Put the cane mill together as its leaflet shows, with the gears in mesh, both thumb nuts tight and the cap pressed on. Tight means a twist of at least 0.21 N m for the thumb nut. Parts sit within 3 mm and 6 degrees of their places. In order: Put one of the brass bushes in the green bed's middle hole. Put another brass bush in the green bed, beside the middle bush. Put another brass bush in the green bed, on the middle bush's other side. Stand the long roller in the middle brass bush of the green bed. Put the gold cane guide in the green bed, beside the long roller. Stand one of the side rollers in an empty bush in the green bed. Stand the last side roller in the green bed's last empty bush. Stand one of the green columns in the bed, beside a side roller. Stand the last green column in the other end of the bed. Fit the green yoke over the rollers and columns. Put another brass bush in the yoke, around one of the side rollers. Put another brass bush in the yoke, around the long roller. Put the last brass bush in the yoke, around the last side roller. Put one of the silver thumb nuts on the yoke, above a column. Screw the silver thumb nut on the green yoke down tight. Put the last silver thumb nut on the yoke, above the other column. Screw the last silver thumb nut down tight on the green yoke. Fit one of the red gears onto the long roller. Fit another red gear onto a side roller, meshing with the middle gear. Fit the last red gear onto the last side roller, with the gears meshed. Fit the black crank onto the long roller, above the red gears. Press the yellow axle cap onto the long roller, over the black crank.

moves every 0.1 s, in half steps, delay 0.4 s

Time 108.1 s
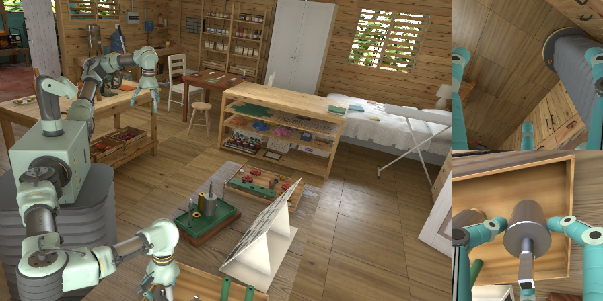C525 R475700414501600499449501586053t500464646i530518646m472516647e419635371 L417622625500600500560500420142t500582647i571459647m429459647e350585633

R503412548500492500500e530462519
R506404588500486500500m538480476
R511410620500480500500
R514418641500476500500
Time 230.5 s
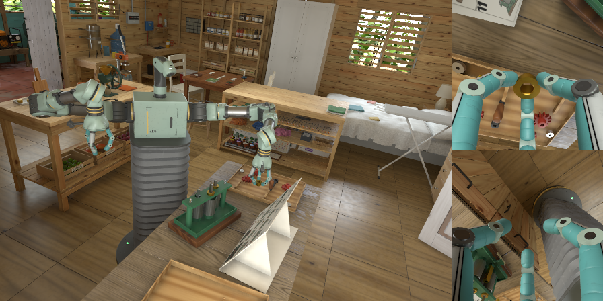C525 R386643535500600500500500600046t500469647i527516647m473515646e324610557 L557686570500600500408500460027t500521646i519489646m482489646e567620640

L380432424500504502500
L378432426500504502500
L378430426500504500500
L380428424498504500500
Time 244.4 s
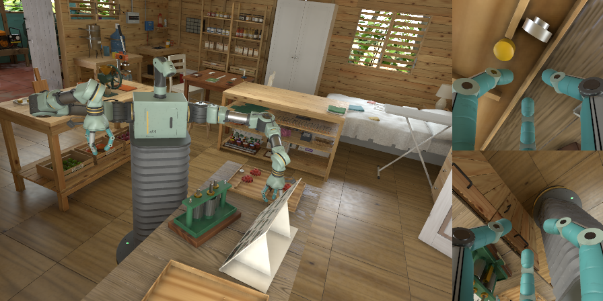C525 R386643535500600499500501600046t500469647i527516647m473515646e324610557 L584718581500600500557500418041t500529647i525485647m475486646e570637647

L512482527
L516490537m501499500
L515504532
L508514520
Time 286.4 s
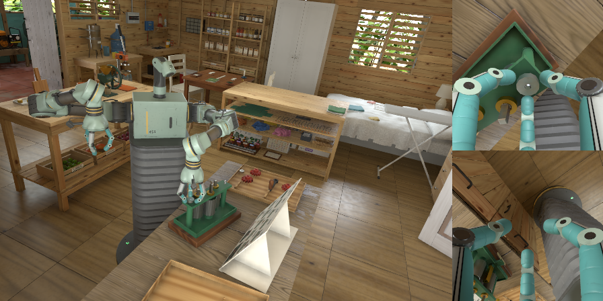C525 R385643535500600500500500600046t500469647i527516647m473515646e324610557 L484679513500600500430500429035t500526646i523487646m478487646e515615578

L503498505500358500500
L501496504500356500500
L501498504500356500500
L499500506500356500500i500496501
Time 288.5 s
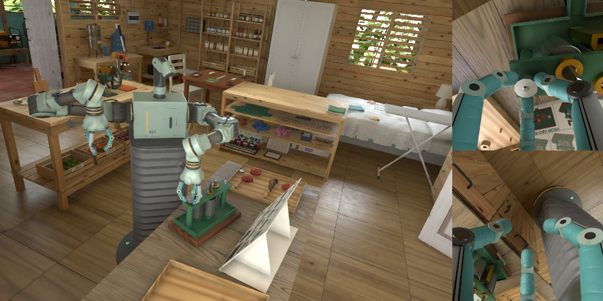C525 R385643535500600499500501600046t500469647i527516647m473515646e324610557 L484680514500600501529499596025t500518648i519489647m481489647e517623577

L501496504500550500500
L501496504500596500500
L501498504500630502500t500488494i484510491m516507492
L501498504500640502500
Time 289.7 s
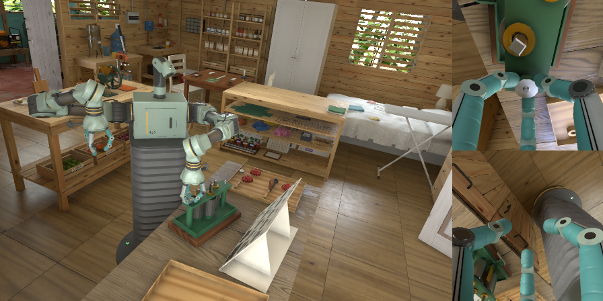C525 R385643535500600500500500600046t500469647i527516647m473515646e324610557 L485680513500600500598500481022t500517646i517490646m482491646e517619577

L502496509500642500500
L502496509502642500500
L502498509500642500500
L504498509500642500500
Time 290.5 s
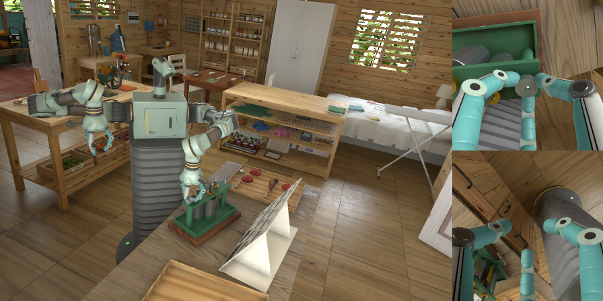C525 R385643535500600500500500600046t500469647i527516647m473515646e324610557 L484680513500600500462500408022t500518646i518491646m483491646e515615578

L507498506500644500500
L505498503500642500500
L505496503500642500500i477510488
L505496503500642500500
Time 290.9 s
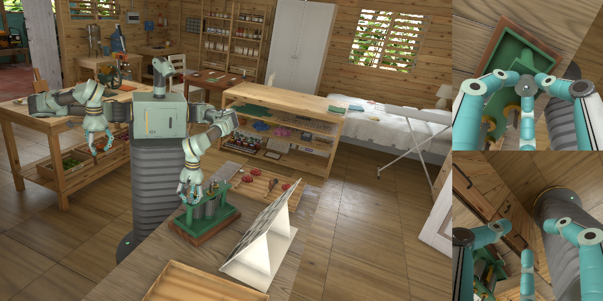C525 R385643535500600500500500600046t500469647i527516647m473515646e324610557 L484680514500600500404500471022t500518646i519491646m484490645e515614578

L503496503500642500500
L503498503498634500500t500488494i483508491m515506492
L501496502498594500500t500496499i494503498m505502498
Lt500501500i501500500m500499500
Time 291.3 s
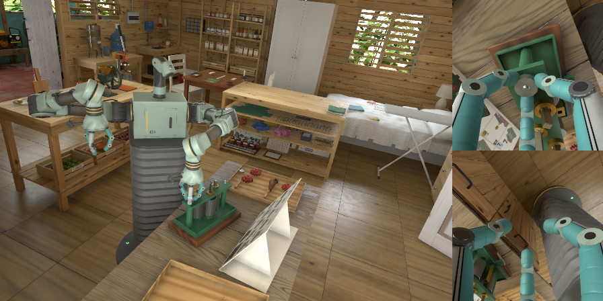C525 R385643535500600500500500600046t500469647i527516647m473515646e324610557 L484680514500600500417499556022t500518646i519491646m484490645e515613578

Lt500502500i502499500m499499500
L501498504500502500500t500503500i503499500m498498500
Lt500504500i503498500m497498500
Li502499500
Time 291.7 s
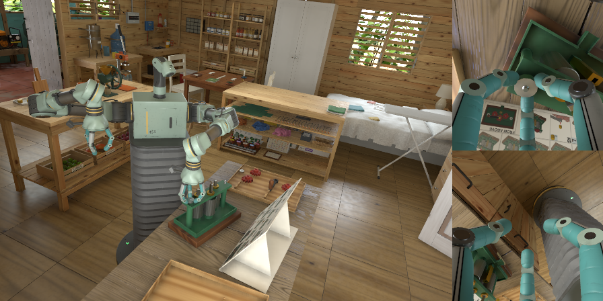C525 R385643535500600500500500600046t500469647i527516647m473515646e324610557 L484680514500600500475500597024t500518646i519490647m483490646e515612578

Lt500503500
Lt500502500i500499500
Lt500502500m499500500
hold
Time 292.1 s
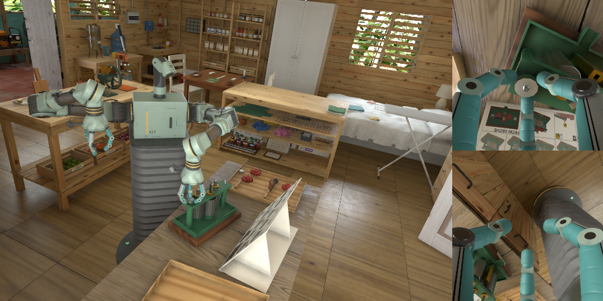C525 R385643535500600500500500600046t500469647i527516647m473515646e324610557 L484680514500600500478500597031t500523647i523489647m480488646e514612578

Lm499500500
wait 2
L501496502500452500500
L500492502500404500500
L500492502500370500500
L501496504500364500500
L501498504500362500500
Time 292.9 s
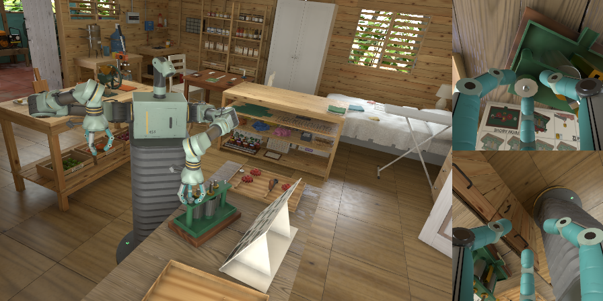C525 R385643535500600500500500600046t500469647i527516647m473515646e324610557 L484680514500600500477500597035t500526647i523488647m478487646e514612578

L503498505500362500500
L501498504500362500500e497516493
L501498504500362500500
L501498504500362500500
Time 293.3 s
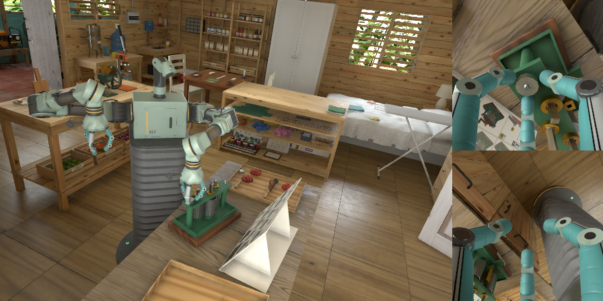C525 R385643535500600500500500600046t500469647i527516647m473515646e324610557 L484680514500600500416500554035t500526647i523488647m478487646e514612578

L501498504500362500500m497500501
L501496504500362500500
L501496504500362500500
L501498504500362500500
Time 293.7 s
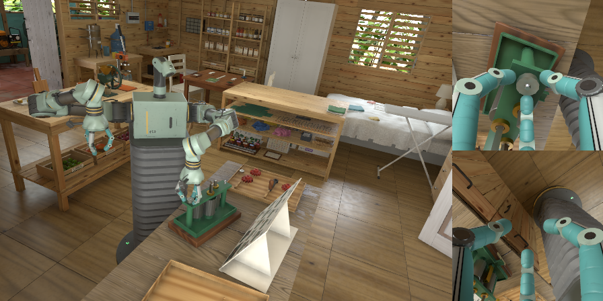C525 R385643535500600500500500600046t500469647i527516647m473515646e324610557 L484680514500600501404500471034t500526647i523488647m479487646e515614578

L501498502500362500500
L501498502500362500500
L503498505500362500500
L503498505500362498500
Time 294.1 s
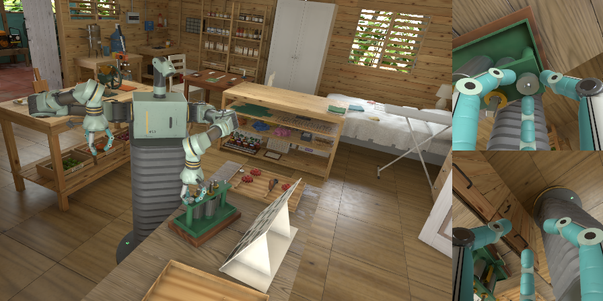C525 R385643535500600500500500600046t500469647i527516647m473515646e324610557 L484679514500600500459500409036t500526647i523488647m478487647e515615578

L503498505500362500500
L499498506500360500500
L501500506500360500500i501496500
L501500506500362500500i500499500e499522496
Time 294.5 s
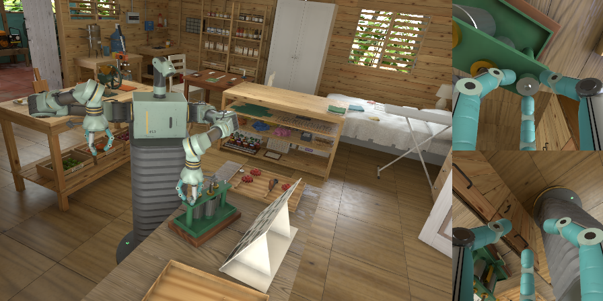C525 R385643535500600500500500600046t500469647i527516647m473515646e324610557 L484680514500600500542500409036t500526647i523488647m478487647e515616578

L503502505500362500500
L503502505500362500500
L503500505500370500500t500496500i497502500m504502500
L501498504500410500500t500495500i496502500
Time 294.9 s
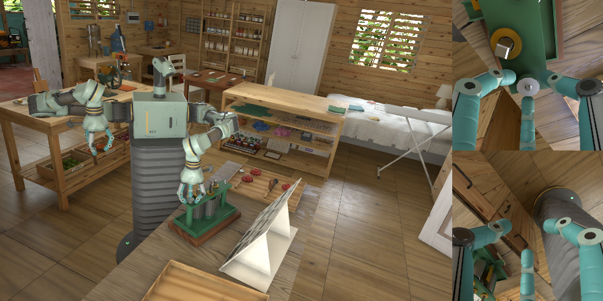C525 R385643535500600500500500600046t500469647i527516647m473515646e324610557 L484680514500600500596500473036t500526647i523487646m478487647e516617577

L501498504500454500500t500495500i496502500m505502500
Lt500495500i496502500m505503500
Lt500495500i499500500m500501500
Lt500495500m500500499
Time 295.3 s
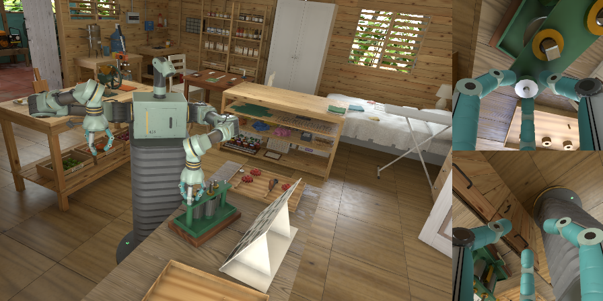C525 R385643535500600500500500600046t500469647i527516647m473515646e324610557 L485680514500600500585500552032t500524647i521488647m479488647e517621577

Lt500497498i494503498m507504497
Lt500491495i485508493m516510492
Lt500489494i483510491m519512491
Lm518511491
Li484507492m517510491
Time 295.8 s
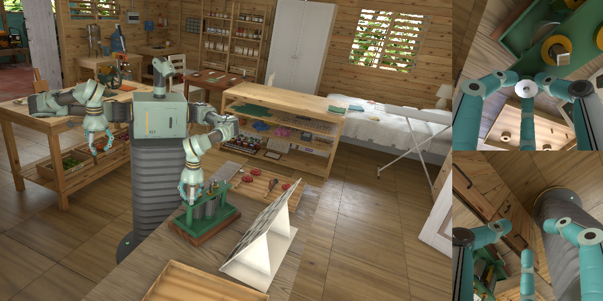C525 R385643535500600499500501600046t500469647i527516647m473515646e324610557 L485680514500600500578500562026t500518647i519489647m480488647e517621577

hold
L501496504500508500500
L501496504500548500500
L501498504500594500500
L501498502500626500500
L501498502500636500500
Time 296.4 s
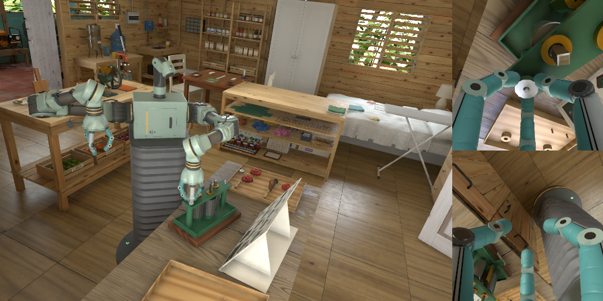C525 R385643535500600500500500600046t500469647i527516647m473515646e324610557 L484680514500600500579500562023t500517646i518491646m482489647e517621577

L499498504500638500500t500487494i483509491m520510490
L499498504500638500500t500485492i481510489m522511488
L499498504500638500500t500484491i480511488m524511486
L499498506500638502500
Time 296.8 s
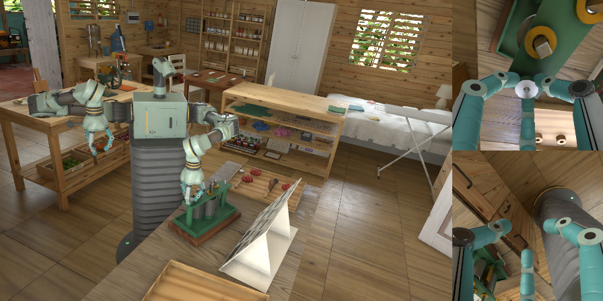C525 R385643535500600500500500600046t500469647i527516647m473515646e324610557 L485680514500600500599500510023t500517646i517490646m482490647e516619577

L499496506500638502500t500484492
L500496508500638500500m524511487
L500496508500638500500
L500496508500640500500
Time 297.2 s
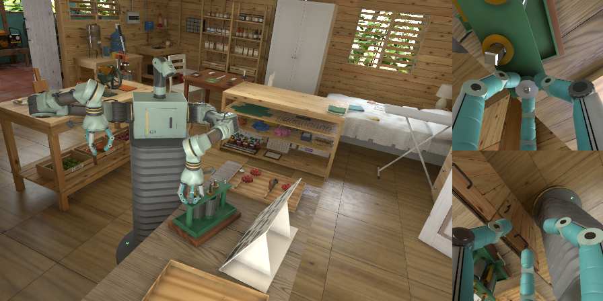C525 R385643535500600500500500600046t500469647i527516647m473515646e324610557 L485680514500600500580500440022t500517646i517491646m482490647e516618577

L500498508500638500500
L502498511500638500500
L502498509500638500500
L502498509500638500500
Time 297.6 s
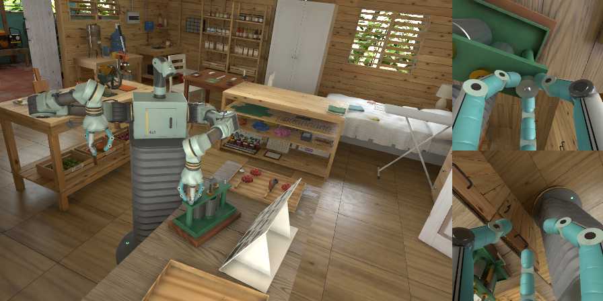C525 R385643535500600500500500600046t500469647i527516647m473515646e324610557 L484681513500600500507500400022t500518646i517492646m482491646e516616578

L502498509500638500500i479508489
L504498509500638500500
L504498509500638500500
L504498509500638498500
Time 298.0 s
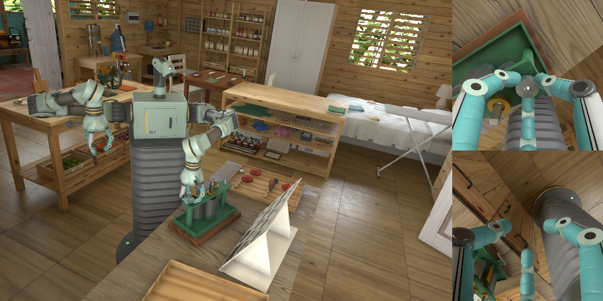C525 R385643535500600500500500600046t500469647i527516647m473515646e324610557 L484681513500600500429500430022t500518646i517492646m482491646e515615578

L506498510500640498500i482513489m526507487
L507498506500640500500i483518488m525503488
L505498503500640500500i485522488m524498490
L506498501500630500500t500484492i488527488m524494490
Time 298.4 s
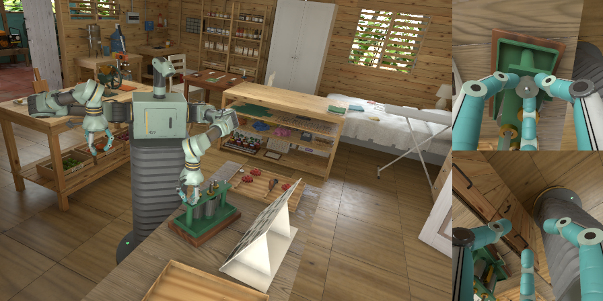C525 R385643535500600500500500600046t500469647i527516647m473515646e324610557 L484681513499600500400499508022t500518646i515489646m481493646e515614578

L504496501500592500500i490530488m524490491
L498496500t499485492i492533487m521486493
hold
L494496501500504500500t499484491i491534487m518485494
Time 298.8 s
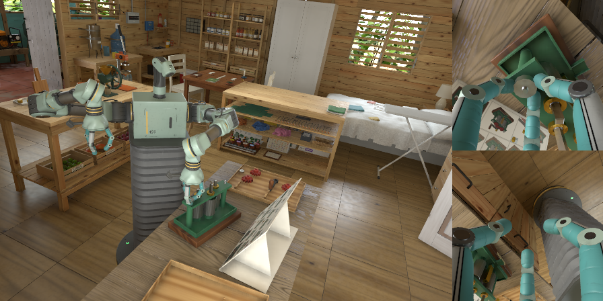C525 R385643535500600499500501600046t500469647i527516647m473515646e324610557 L484681514500600500441500580021t500517646i511481645m483501645e515613578

hold
Lt499488494i492526491m513490496
Lt500496498i496507498m504498499
Lt500501500i501500500m500499500
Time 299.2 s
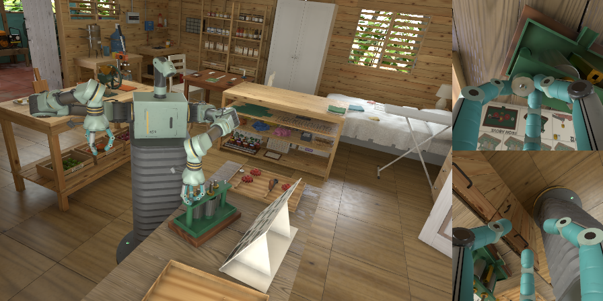C525 R386643535500600499500501600046t500469647i527516647m473515646e324610557 L485681514500600500476499597018t500516645i510479645m488504643e515613578

Lt500502500i503500500m499498500
Lt500503500i505500501m499497500
Lt500504500i506499501m498495500
Lt500507500i508500501m493488502
Lt500505501i509506501m491485503
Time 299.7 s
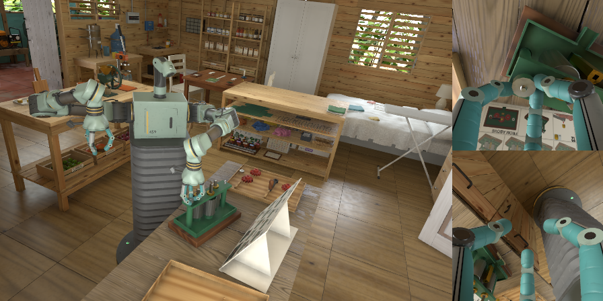C525 R386643535500600499500501600046t500469647i527516647m473515646e324610557 L485681514500600501477499597021t500517646i509478645m485506643e515613578

Lt500503501i506508501m494481503
Lt500501501i503507501m499489502
Lt500501500i501504500m502496501
hold
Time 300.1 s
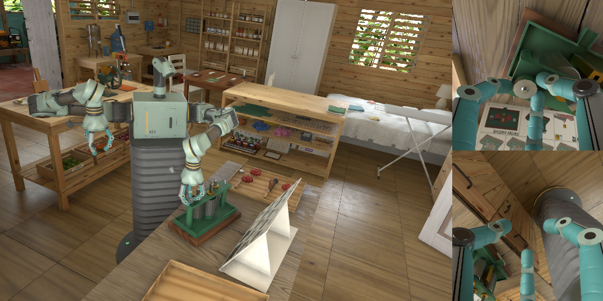C525 R385643535500600500500500600046t500469647i527516647m473515646e324610557 L484681514500600501478499597030t500522646i515477646m480503643e514613578

R505500505500498500500
R515512506500486500500 Li501501500
R533528508500468500500 L501494502
R557550509500442500500 L503480503
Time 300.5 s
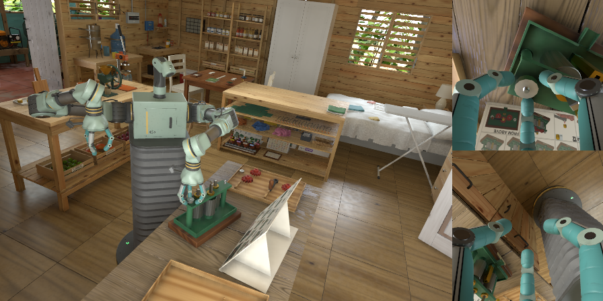C525 R385643535500600500500500600046t500469647i527516647m473515646e324610557 L484681514500600501477499597037t500525647i522485647m476486646e514613578

R578568510500420500500 L506462508500498500500
R594584512500400500500 L515442524500490500500
R604594512500390500500 L526428545500478500500
R608598513500386500500 L538416573500460500500
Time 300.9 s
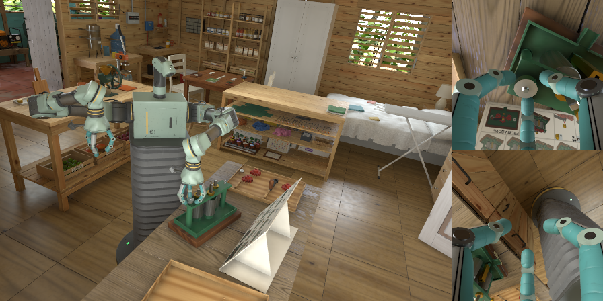C525 R387646535500600500492500600046t500469647i527516647m473515646e325611556 L484681514500600500477499597036t500526646i522487646m477487647e514613578

R608598513498386500500 L550412594500448500500t500502500i502499500m498499500
R609600516498386500500 L561418607500438500500
R609600516500386500500 L568430615500432500500
R604596514500392500500 L572442624500428500500
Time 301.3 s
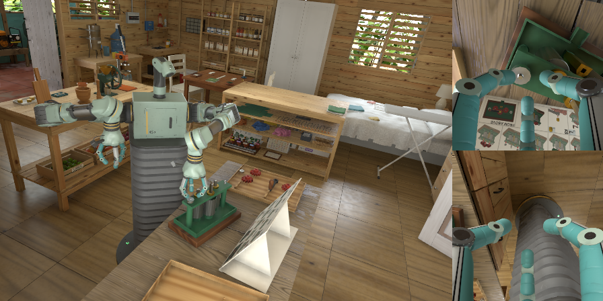C525 R403660536500600500440500580046t500469647i527516647m473515646e336617548 L486672517500600501472499596036t500526646i522487646m478487647e517607581

R592586509500402498500t500504500i497498500m503498500 L572448632502426500500
R572566509500424498500t500504499i495497498m505497499 L571452634502426500500
R550546506499446498500t500503500i497498500m502499500 L570456632502428500500
R525524506499472498500t500504499i494497498m505497498 L568460623502432500500
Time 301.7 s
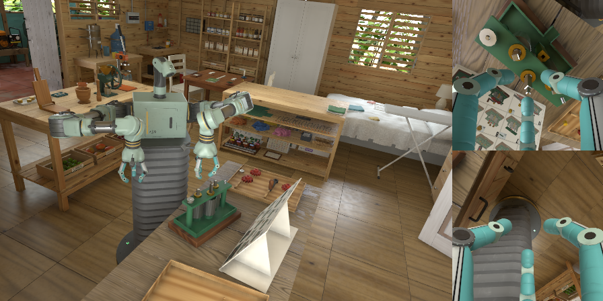C525 R422679539499600500402499520046t500469647i527516647m473515646e353624540 L496658534500600500440500580039t500528646i524486646m476486647e532596596

R509508504499488498500t500509497i489493496m511494496 L561462609502438500500t500503500i503498500m497499500
Rt500500501i501501501m500500501 L548468585502452500500
L533476559502466499500i502499500m498499500
R496498499t500495502 L517486531502482499500
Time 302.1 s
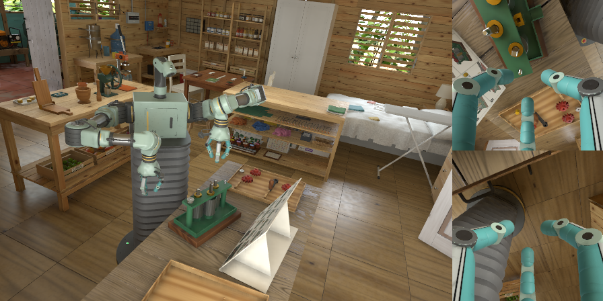C525 R437692540499600500405499469038t500473646i523513646m477513646e367629537 L509649557500600499411500545040t500528646i524486646m476486647e548592618

hold
L497496503502498500500
Ri501500500m499501500
L497498503
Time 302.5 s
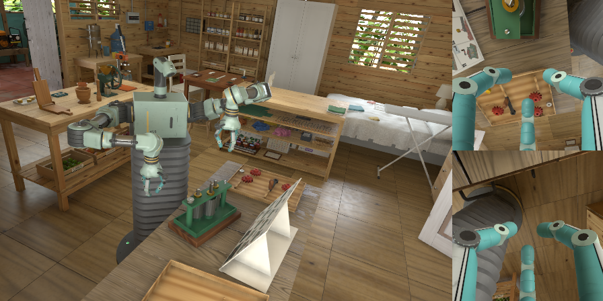C525 R438693540500600499407500464032t500475646i520512646m479512646e368630537 L519644574499600499401500515045t500531646i527485646m473485647e556593634

hold
hold
L496498501
L494496501
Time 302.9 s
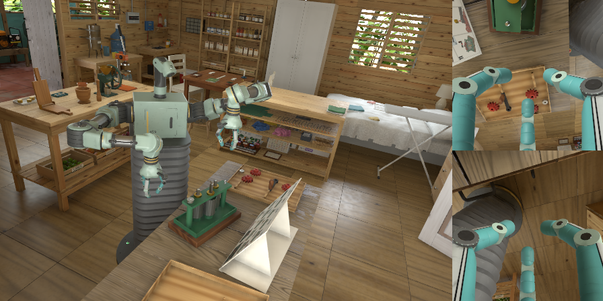C525 R438694540500600499407500464037t500473647i523514647m477513647e368630537 L520643575499600500401499511045t500531646i527485647m473485647e556593636

hold
L496496501
hold
hold
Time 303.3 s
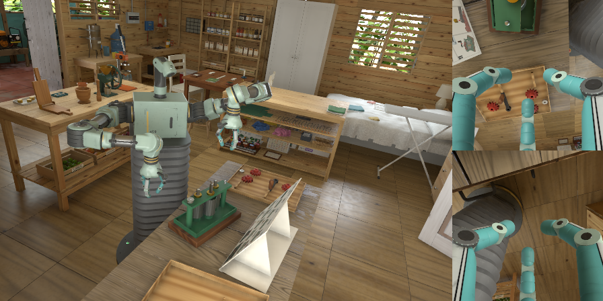C525 R438693540500600499407500464038t500473647i524514647m477514647e368630537 L520643575499600500401499511045t500531646i527485647m473485647e556593636

B499501504
B496505515
B492510531
B487515547
B483519560
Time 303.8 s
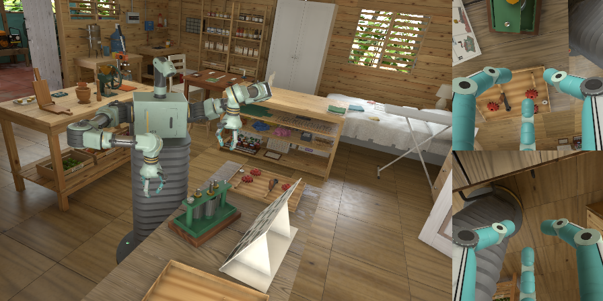C525 R438693540500600499407500464038t500473647i524514647m477514647e368630537 L520643575499600500401499511045t500531646i527485647m473485647e556592636

B481522568
B480524573
B479524573
B480522569
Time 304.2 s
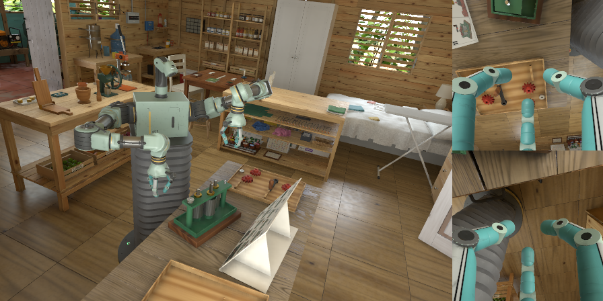C525 R449694544501600500410501457038t500473647i524514647m477514647e380630537 L527643586500600501400500503045t500531646i527485647m473485647e559592650

B483519560
L491496496 B487515549
B491510533
B495505517
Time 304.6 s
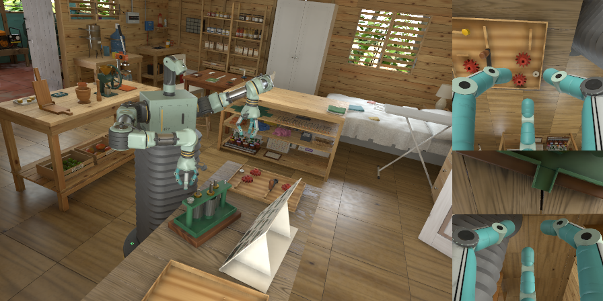C525 R478693564500600499420500440038t500473647i524514647m477514647e411630541 L547643620499600500401499483045t500531646i527485647m473485647e564592688

B498504511
B498508519
B497515535
B494521550
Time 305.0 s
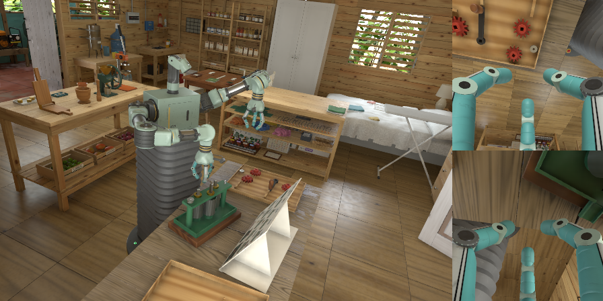C525 R494693580500600499430500429038t500473647i524514647m477514647e431630548 L554643646499600500405499469045t500531646i527485647m473485647e562592715

B492526562
B491530570
B491531573
B491530571
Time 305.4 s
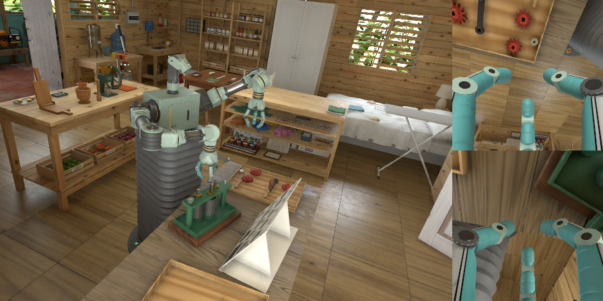C525 R501694584501600500434501425038t500473647i524514647m477514647e441630551 L556643653500600501407500464045t500531646i527485647m473485647e561592725

B491528566
B493524557
B495518544
B497511528
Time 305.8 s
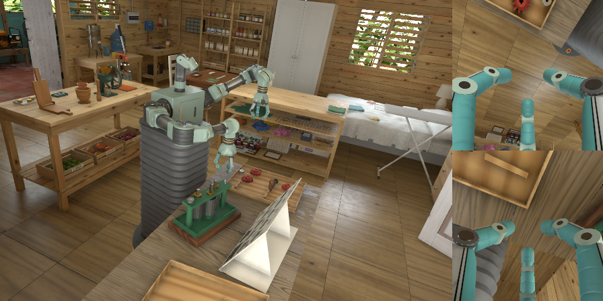C525 R524693612500600499450500414038t500473647i524514647m477514647e471630565 L566643691499600500416499446045t500531646i527485647m473485647e555592760

hold
hold
hold
hold
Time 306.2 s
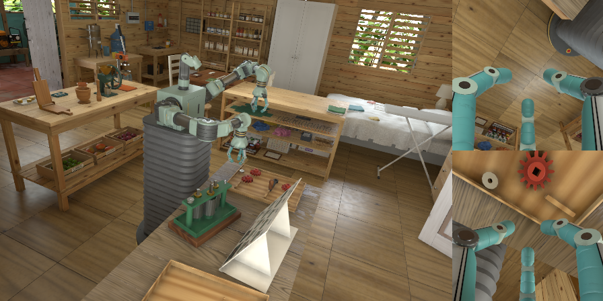C525 R539693637500600499465500406038t500473647i524514647m477514647e494630581 L567643721499600499426499433045t500531646i527485647m473485647e546592787

hold
hold
hold
hold
